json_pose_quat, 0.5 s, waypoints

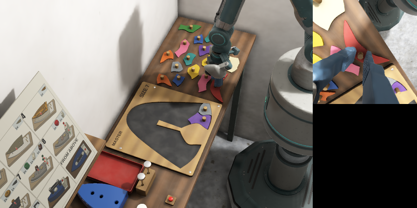R 359 75 38, -3 4 -100, -58 81 5, 22. Camera 76 1197 1336, 28 -56 -78, -92 -39 -5
{"arm": {"position": [0.359, 0.075, 0.038], "rotation": [0.008, 0.305, -0.952, -0.025], "gripper": 0.022}}

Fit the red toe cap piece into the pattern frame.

{"arm": {"position": [0.359, 0.076, 0.018]}}
